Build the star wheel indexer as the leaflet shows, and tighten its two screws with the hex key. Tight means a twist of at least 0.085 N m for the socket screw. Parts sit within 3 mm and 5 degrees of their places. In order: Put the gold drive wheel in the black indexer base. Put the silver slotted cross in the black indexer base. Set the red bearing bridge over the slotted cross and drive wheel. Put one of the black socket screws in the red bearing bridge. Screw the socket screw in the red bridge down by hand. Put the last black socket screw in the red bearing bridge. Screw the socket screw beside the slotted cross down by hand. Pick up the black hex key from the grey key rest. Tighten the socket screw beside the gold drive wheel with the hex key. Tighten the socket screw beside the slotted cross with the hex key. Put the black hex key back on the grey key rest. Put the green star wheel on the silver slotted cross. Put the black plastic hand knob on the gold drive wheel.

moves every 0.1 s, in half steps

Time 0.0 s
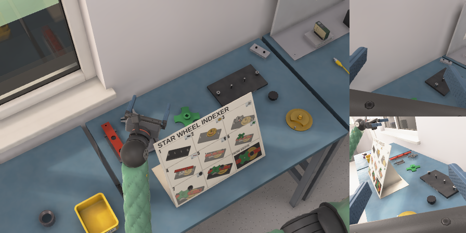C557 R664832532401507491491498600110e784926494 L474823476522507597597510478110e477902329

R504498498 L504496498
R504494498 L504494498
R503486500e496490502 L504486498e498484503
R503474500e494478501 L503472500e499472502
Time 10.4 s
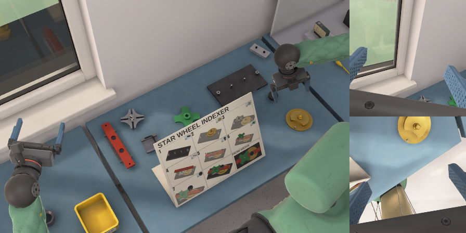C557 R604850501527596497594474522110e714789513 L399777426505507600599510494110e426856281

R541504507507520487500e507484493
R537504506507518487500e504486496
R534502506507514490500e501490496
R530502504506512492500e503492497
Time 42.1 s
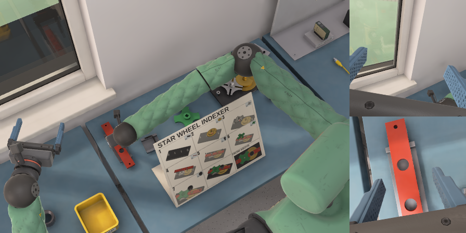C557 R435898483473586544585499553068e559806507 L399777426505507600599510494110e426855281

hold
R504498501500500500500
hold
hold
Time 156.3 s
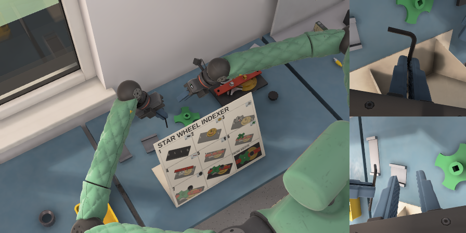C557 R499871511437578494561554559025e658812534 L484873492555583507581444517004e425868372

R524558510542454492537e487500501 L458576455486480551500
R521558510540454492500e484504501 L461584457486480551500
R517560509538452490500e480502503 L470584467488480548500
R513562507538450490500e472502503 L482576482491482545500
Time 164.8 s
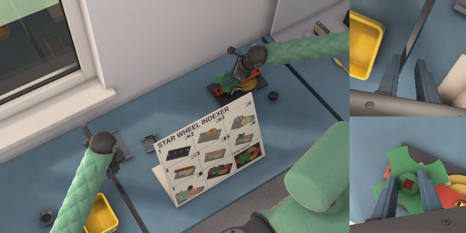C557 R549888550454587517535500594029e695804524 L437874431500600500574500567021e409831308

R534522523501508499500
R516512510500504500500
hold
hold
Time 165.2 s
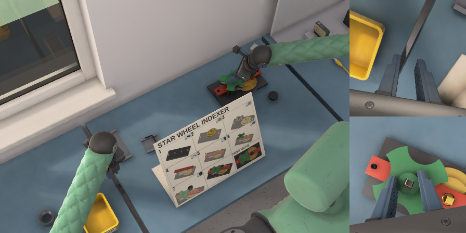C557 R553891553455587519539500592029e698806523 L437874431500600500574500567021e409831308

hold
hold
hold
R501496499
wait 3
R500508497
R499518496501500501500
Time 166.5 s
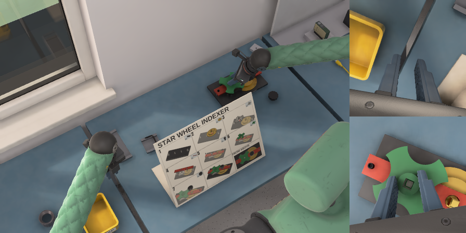C557 R553896553455587520539499592029e697808523 L437874431500600500574500567021e409831308

R501510499
R501506499
R501502499
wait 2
R501500499500500500516
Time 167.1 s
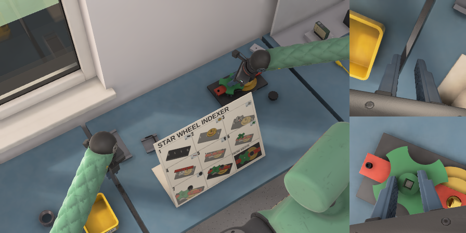C557 R553897553455587520539499592029e697809523 L437874431500600500574500567021e409831308

hold
hold
hold
hold
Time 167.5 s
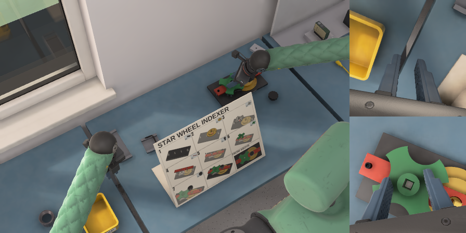C557 R553898553455587519539499592045e696809523 L437874431500600500574500567021e409831308

hold
R506474497500504500500
R514456494499510499530e503482500 Le500508514
R540454489497520497500e521480490
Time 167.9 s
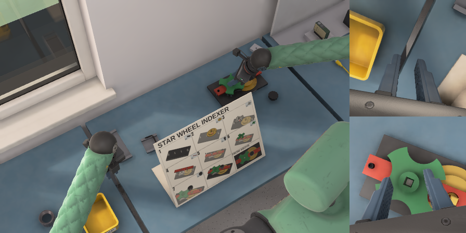C557 R554893553456587521542500591045e698807523 L437874431500600500574500567021e409831308

R567466482497528497500e540488480
R584478479497534497500
R588488478497536497500
R588498478499538499500
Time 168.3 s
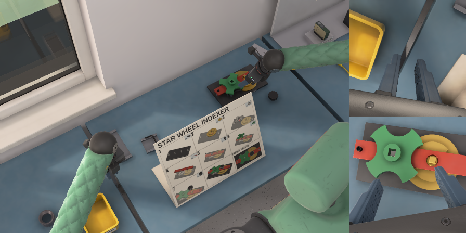C557 R568888549463589527559500580075e711805516 L437874431500600500574500567021e409831308

R589508476499538499500
R588514478500536497500
R584520479501536499500
R576528481501534501500e533508473
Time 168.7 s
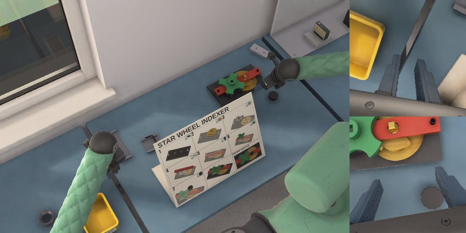C557 R588891544474589537581500558075e724808507 L437874431500600500574500567021e409832308

R568532481501532501500
R548530486503524500500
R528526492503516500500
R513516496500510500500
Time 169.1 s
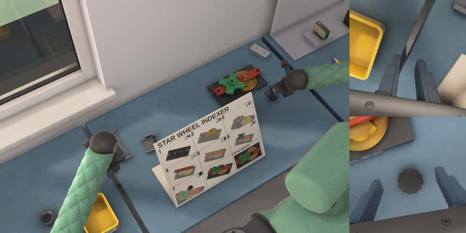C557 R599898541480588543591500542075e729810503 L438874431500600500574500567021e409832308

hold
hold
hold
R497506500500498500482
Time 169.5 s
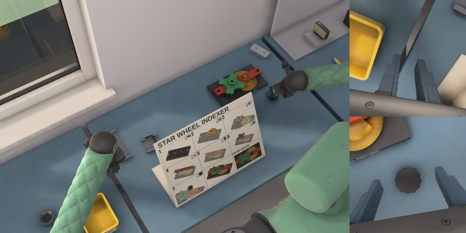C557 R600899541481588543591500541075e729810503 L438874431500600500574500567021e409832308

R494516503500496500500
R494524503500496500500
R499526501
R501522499
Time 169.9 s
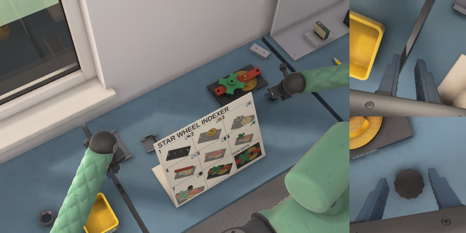C557 R599905542480588542590500543057e727812504 L437874431500600500574500567021e409832308

R503516497
hold
R500500497
R499498499500500500460
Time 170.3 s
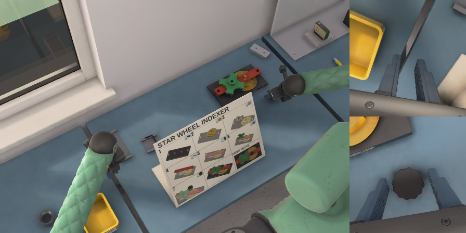C557 R599907542480588542590500543057e727812504 L438874431500600500574500567021e409832308

R500498500500500500460
R501496499500500500460
R501496499500500500490
R501498499500500500490
R501498499500500500490
hold
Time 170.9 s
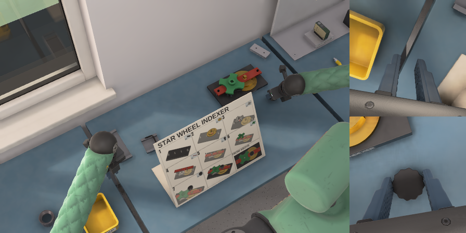C557 R599907542480589542590500543042e727813505 L437874431500600500574500567021e409832308

hold
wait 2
R500484497
R497468500
R484452510500496500500e489484511
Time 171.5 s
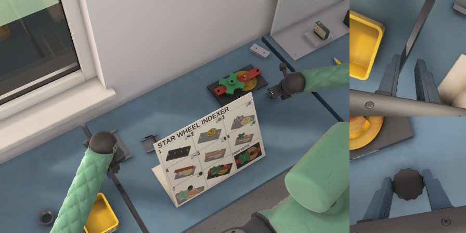C557 R598903542480589542590500543042e727812504 L438874431500600500574500567021e409832308

R467440521500494500500e476482521
R449436534500494500500e456478535
R438442542501492499500
R428452549501492499500
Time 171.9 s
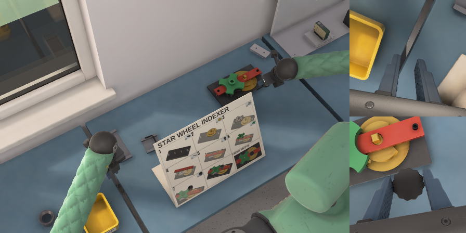C557 R586890550478588541588499548042e721807510 L437874431500600500574500567021e409831308

R423466551500492500500
R428482549501494501500e423492548
R435496545501494501500
R453506532
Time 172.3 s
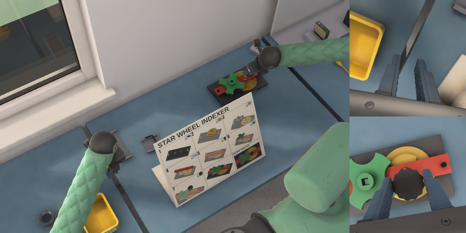C557 R571888561476589540585500552042e706806519 L437874431500600500574500567021e409832308

R473514518500496500500
R490510507
hold
R501496499501500501500
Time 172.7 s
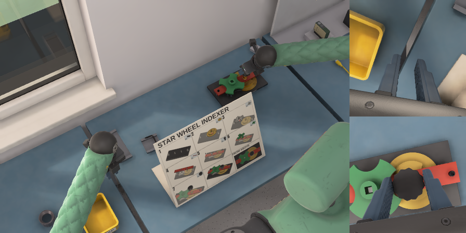C557 R569890563476589539585500553042e702807521 L437874431500600500574500567021e409832308

R501498499
hold
hold
hold
R503506500499502499500
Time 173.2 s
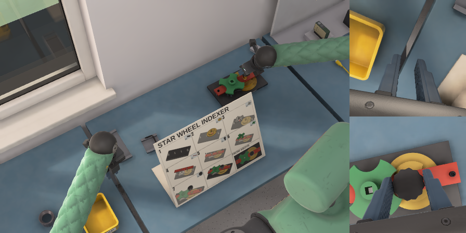C557 R568890563475588540585500553042e702807521 L437874431500600500574500567021e409832308

R504516501
R503518500499502501500
R503510500
R501502499500500500500
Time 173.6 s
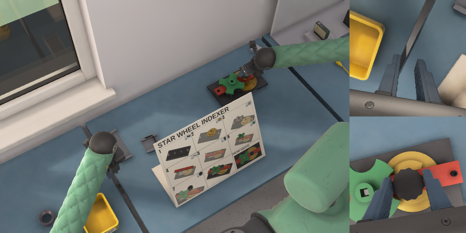C557 R569894563476589539585500552042e702808521 L437874431500600500574500567021e409832308

hold
R503498497
hold
hold
R501502499
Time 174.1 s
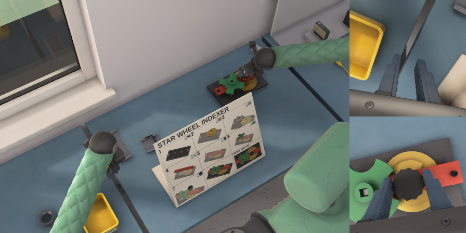C557 R569894563476589539585500552042e702808521 L437874431500600500574500567021e409832308

R501506499
R501508499
R501506499
hold
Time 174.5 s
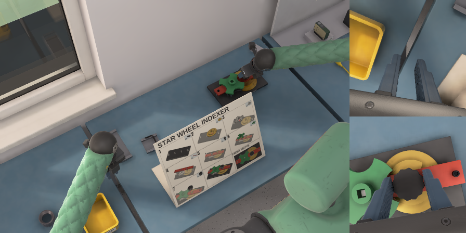C557 R569896563476589539585500552042e701809521 L437874431500600500574500567021e409832308

R503500497
R503500497
hold
hold
R501500499499500499515
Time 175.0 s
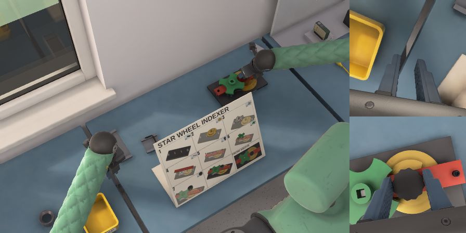C557 R569896563476589539585500552042e701809521 L437874431500600500574500567021e409832308

hold
hold
hold
hold
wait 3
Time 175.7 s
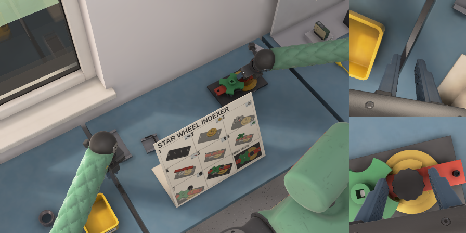C557 R569897563477589539585500552057e701809521 L437874431500600500574500567021e409832308

R501472499e493486504
R503444497
R506418492
R510406482
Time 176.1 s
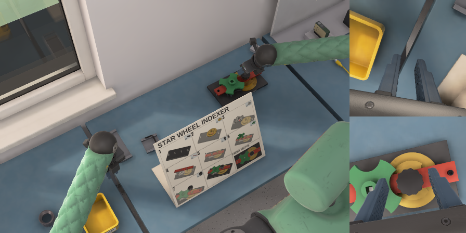C557 R569889563477589539585500552057e703805520 L437874431500600500574500567021e409832308

R519406465e520468489
R524422451500500500523
R521442453
R516460465
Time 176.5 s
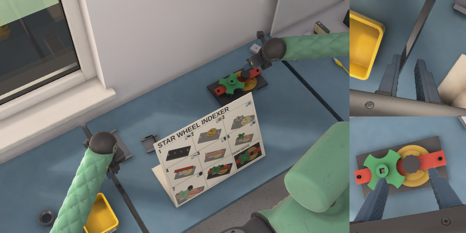C557 R573870553476589539585500552061e710800516 L437874431500600500574500567021e409831308

R509482483
hold
hold
hold
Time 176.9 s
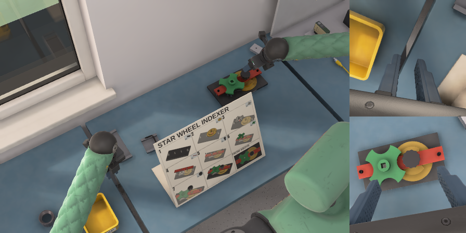C557 R574868552476589539585500552080e711799516 L437874431500600500574500567021e409832308

hold
hold
hold
hold
